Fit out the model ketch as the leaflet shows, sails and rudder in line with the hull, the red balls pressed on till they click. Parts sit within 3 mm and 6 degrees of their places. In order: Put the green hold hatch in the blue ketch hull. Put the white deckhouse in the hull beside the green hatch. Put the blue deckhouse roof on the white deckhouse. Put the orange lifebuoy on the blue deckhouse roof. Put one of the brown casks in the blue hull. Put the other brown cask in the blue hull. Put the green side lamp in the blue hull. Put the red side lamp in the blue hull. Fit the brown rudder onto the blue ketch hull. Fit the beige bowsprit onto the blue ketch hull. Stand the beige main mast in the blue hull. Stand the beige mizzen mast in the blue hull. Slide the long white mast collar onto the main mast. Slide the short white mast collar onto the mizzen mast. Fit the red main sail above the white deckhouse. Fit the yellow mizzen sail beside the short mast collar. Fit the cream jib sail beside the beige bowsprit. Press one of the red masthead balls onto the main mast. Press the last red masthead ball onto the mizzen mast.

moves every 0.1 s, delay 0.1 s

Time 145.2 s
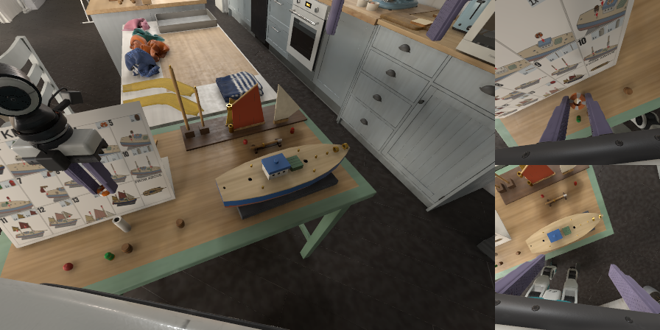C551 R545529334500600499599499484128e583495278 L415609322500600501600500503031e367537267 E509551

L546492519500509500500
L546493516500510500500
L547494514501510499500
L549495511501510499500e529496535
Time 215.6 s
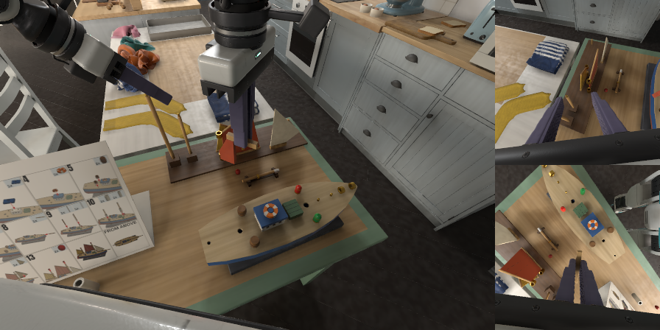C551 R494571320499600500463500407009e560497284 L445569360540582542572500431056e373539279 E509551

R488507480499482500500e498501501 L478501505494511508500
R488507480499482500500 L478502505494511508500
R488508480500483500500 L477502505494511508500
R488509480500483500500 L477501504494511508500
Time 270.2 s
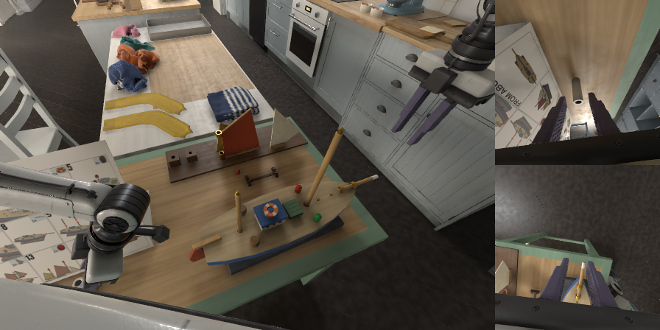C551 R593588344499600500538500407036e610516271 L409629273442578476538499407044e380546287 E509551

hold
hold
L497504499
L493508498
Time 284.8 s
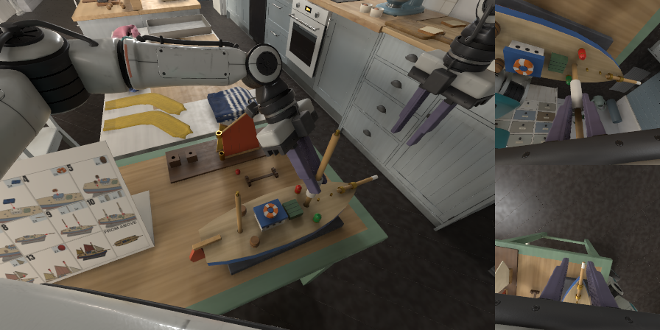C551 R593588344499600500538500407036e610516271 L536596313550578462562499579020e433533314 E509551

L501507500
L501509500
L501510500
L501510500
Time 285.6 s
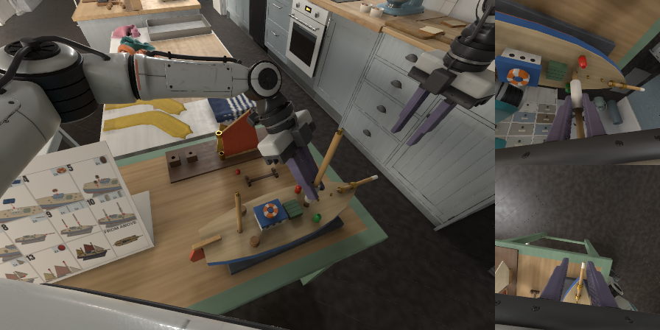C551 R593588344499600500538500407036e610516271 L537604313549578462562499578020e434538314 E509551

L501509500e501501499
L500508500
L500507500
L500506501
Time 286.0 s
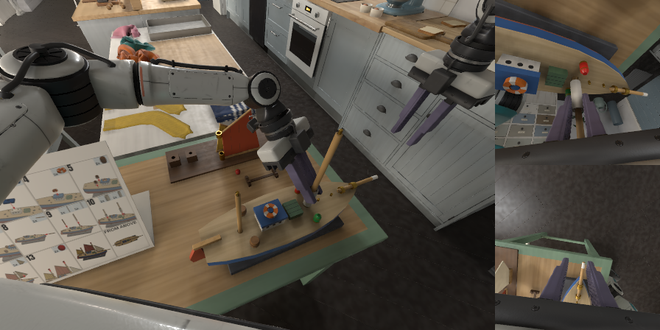C551 R593588344499600500538500407036e610516271 L537608313549578462562499579020e434539314 E509551

L500505501
L499504500
L500503499
L500502500
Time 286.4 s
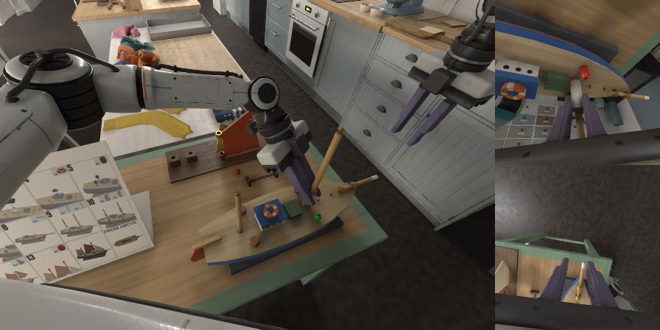C551 R593588344499600500538500407036e610516271 L537610313549578462562499579020e434540314 E509551

hold
hold
hold
L500501500501500500520
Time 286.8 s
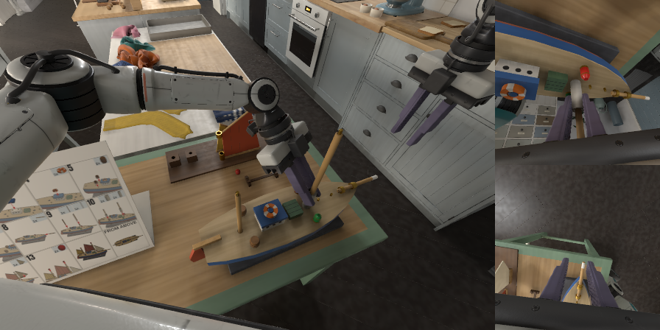C551 R593588344499600500538500407036e610516271 L537610313550578462562499579020e435540314 E509551

hold
L500501500500500500500
hold
hold
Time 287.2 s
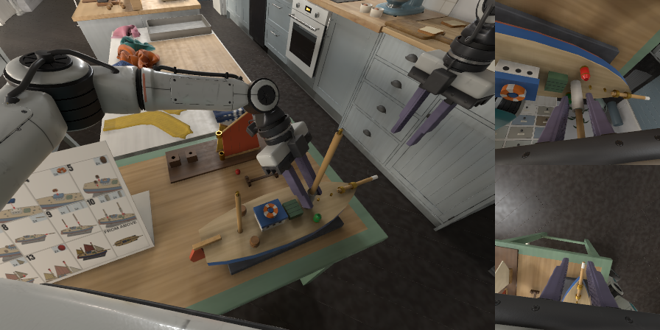C551 R593588344499600500538500407036e610516271 L537610313550578462562499579040e434540314 E509551

hold
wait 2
L496493504
L491485509
L484476513
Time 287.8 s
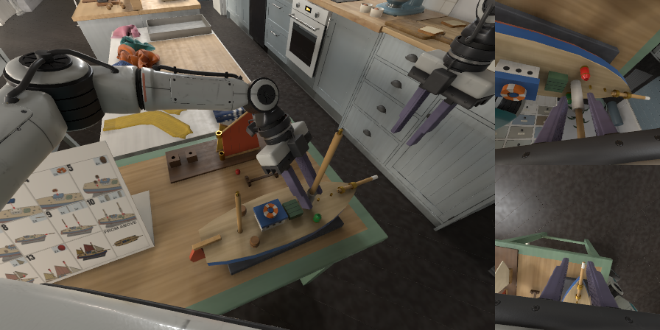C551 R593588344499600500538500407036e610516271 L535608314550578462562499579040e433539314 E509551

L478471516500501500500
L472472517502505502500
L467477516504510503500e492482499
L464480515505514504500
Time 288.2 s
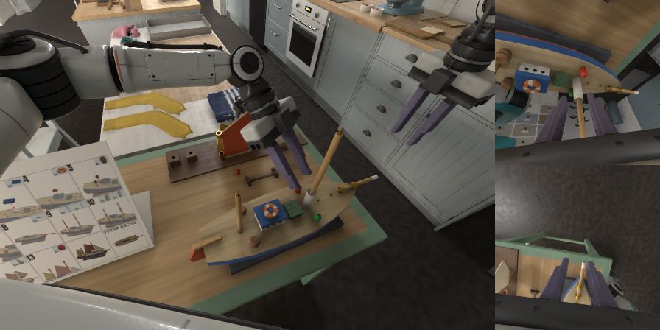C551 R593588344499600500538500407036e610516271 L525596321547580461566498575040e427532313 E509551

L463481515505514505500
L463480514505514505500
L462480515505514505500
L462481516505514505500
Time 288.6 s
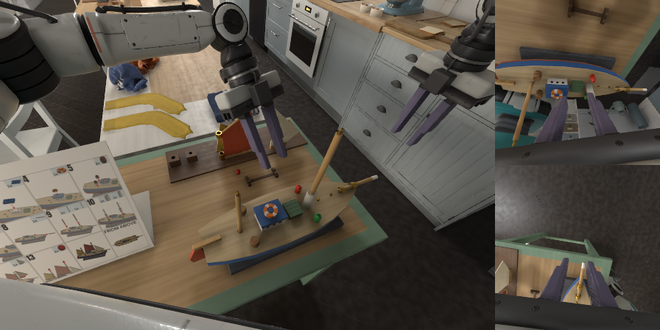C551 R593588344499600500538500407036e610516271 L509588327533585460580497560040e424526312 E509551

L462483516505515505500e499485497
L461488515505516503500e497488498
L460494515504516501500e493495498
L458501514504517501500e490499498
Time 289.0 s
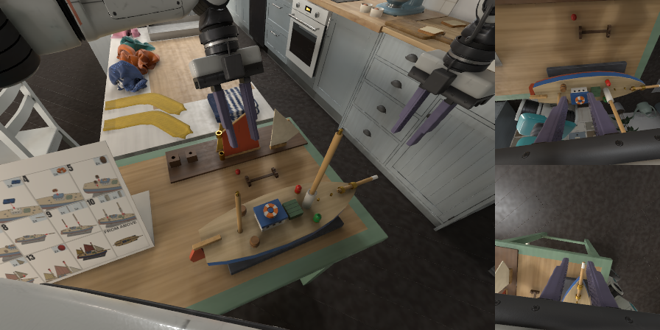C551 R593588344499600500538500407036e610516271 L492581334520590460592498540040e422522311 E509551

L458503514504517501500e489500497
L459503514504517501500e489500497
L458502514504517500500e488499497
L459502514504517500500
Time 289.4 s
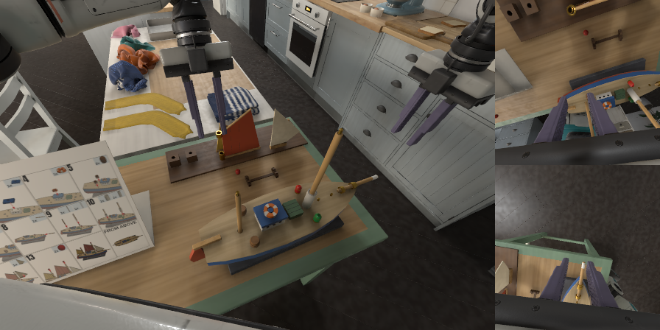C551 R593588344499600500538500407036e610516271 L473582340509592462599496515040e416522310 E509551

L459502514504517500500
L460502515504517501500
L460501516504517501500
L460501514504517500500
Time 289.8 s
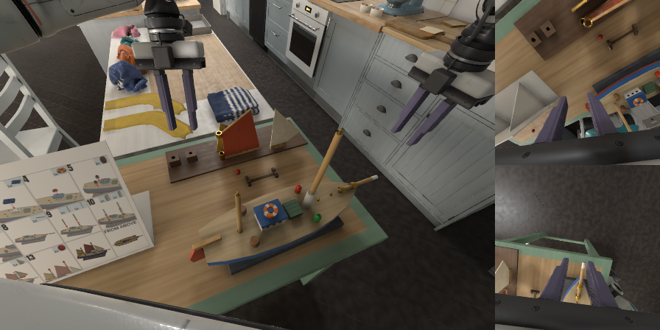C551 R593588344499600500538500407036e610516271 L456583347500594466599496489040e411522308 E509551

L460501513504517500500e485496493
L459501514504517500500e486495493
L460501515504517500500
L460503515504518500500
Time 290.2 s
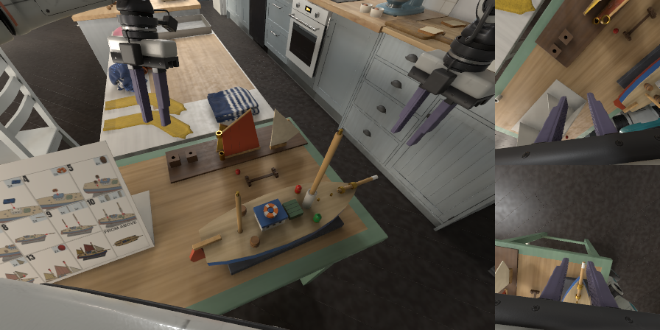C551 R593588344499600500538500407036e610516271 L438583353493596473593496464040e405521305 E509551

L460505514504517501500
L461510509502515501500
L461515505501514502500
L460519502500513502500e484505492
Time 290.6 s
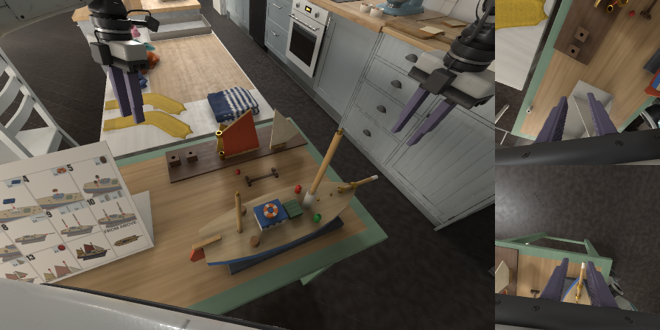C551 R593588344499600500538500407036e610516271 L420586357487597479582499442040e398524302 E509551

L459520501499512502500e486505492
L459520500498512502500e487507493
L459520500498512503500
L460520500499512503500
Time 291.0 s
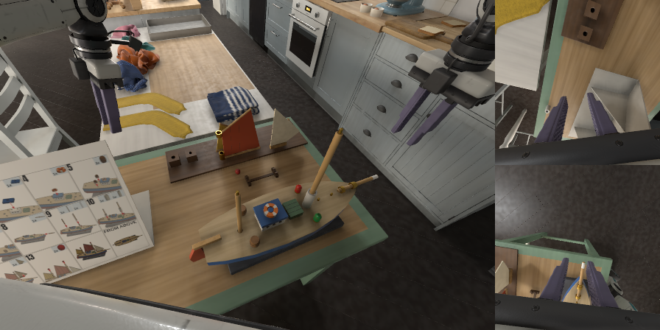C551 R593588344499600500538500407036e610516271 L403595357480596480569499428040e393527299 E509551

L461521499499512502500
L461521499499512502500
L461521500499512502500
L461521500499512502500
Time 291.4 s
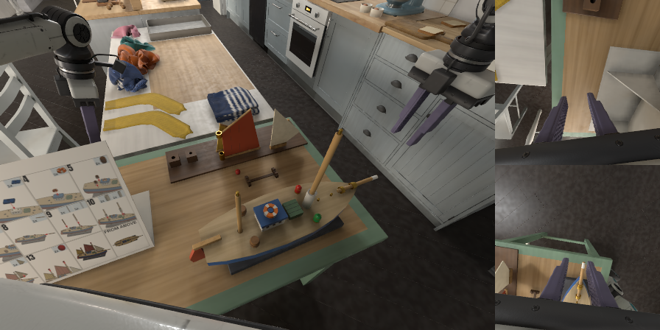C551 R593588344499600500538500407036e610516271 L385604357474595482555500416040e387531296 E509551

L460520500499511502500e492506494
L462523498499509503500e494506496
L466526496499507503500
L469530494499505503500
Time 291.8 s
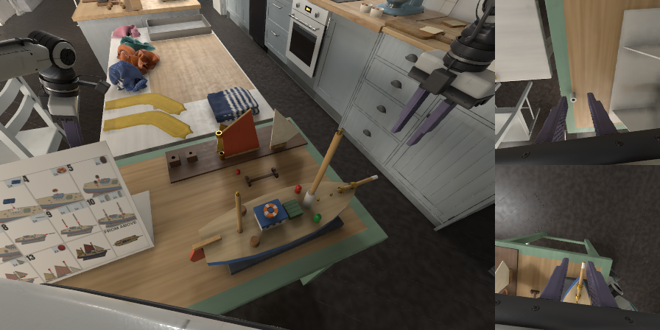C551 R593588344499600500538500407036e610516271 L369614356468593484542499409040e385535293 E509551

L471532493499503502500
L477529494500502502500
L483523495500501502500
L487515496
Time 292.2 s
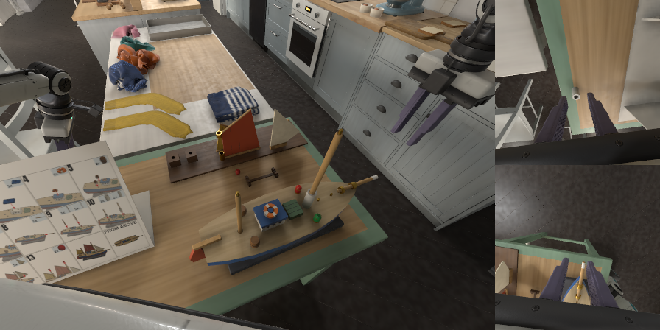C551 R593588344499600500538500407036e610516271 L357627353464592484538499407040e384541293 E509551

L491510498500501501500
L494506499
L497503500
L499501500
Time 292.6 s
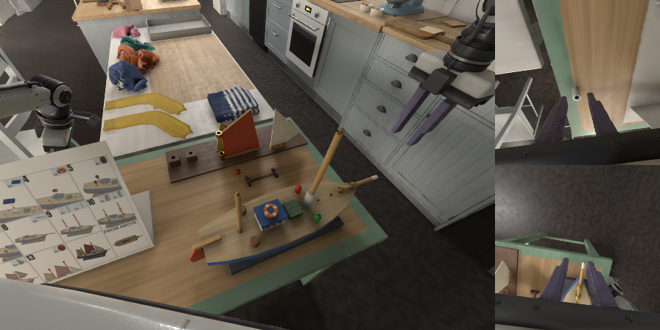C551 R593588344499600500538500407036e610516271 L353631352463592484537499407040e384542293 E509551

hold
hold
L498504499
L496508498
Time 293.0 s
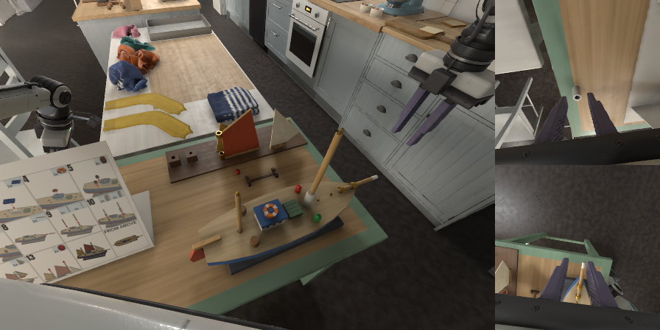C551 R593588344499600500538500407036e610516271 L353632352463592484537499407040e384543293 E509551

L495511498
L495511499
L495510499
L495509500
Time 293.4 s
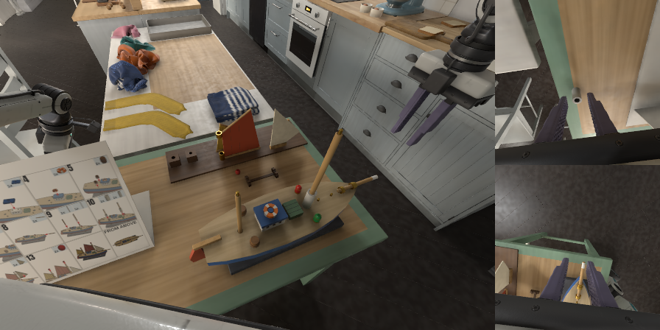C551 R593588344499600500538500407036e610516271 L351637351463592484537499407040e385545293 E509551

L496510499
L496510498
L496510498
L496509498
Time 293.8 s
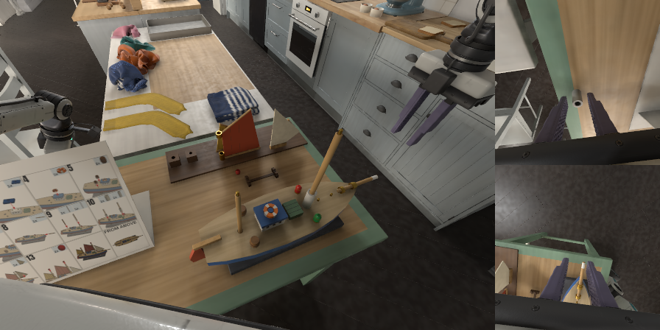C551 R593588344499600500538500407036e610516271 L349641351463592484537499407040e386548294 E509551

L498505499
L499502500
hold
hold
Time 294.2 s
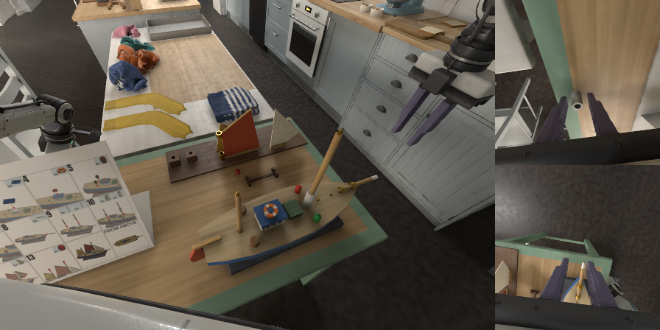C551 R593588344499600500538500407036e610516271 L348643350463592484537499407040e387549294 E509551

L500500500500500500495
hold
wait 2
L500500500500500501495
hold
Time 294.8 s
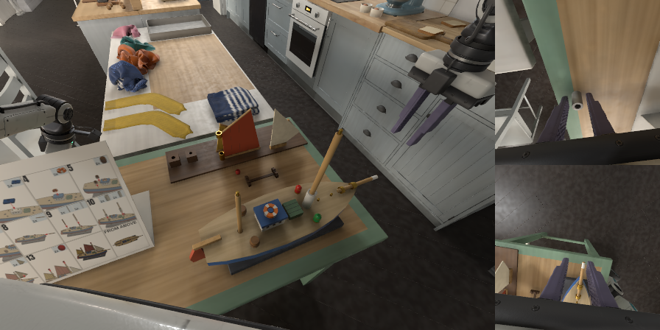C551 R593588344499600500538500407036e610516271 L348643350463592484537499407030e387549294 E509551

L500499500500500500495
hold
L500500500500500500495
hold
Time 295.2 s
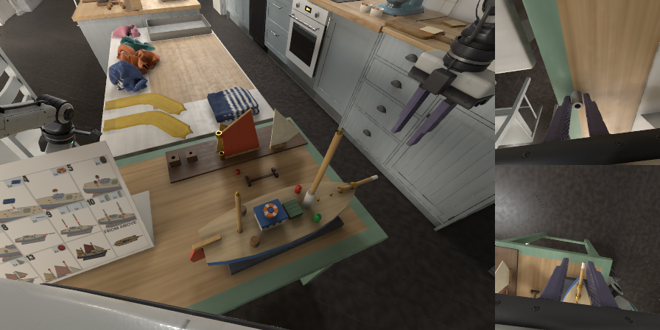C551 R593588344499600500538500407036e610516271 L348642350463591484537499407020e387549294 E509551

L500500500500500500495
hold
hold
hold
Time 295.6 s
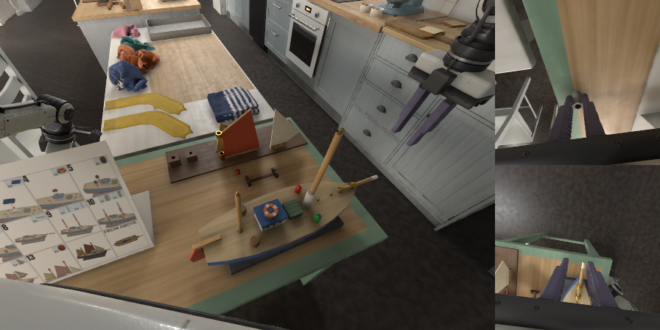C551 R593588344499600500538500407036e610516271 L348642350463591484537499407018e387549294 E509551

L501491500500500500495
L502480500
L505469501e492480496
L508462502e493477496
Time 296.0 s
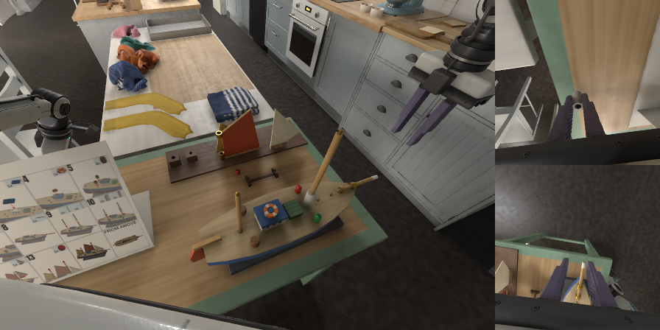C551 R593588344499600500538500407036e610516271 L349635351463591485537500407018e384544292 E509551

L516460504500498499500
L522463504500496498500
L526466503500495498500
L528468503500495499500
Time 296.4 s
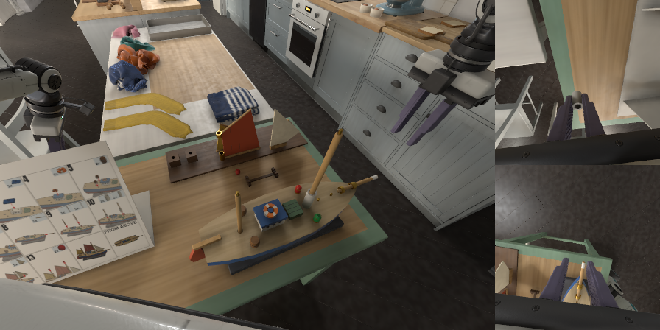C551 R593588344499600500538500407036e610516271 L358618352465592484541500409018e382536290 E509551

L529469503500495499500
L530469504500495498500
L531469504500495498500
L532470503500494498500e508485506
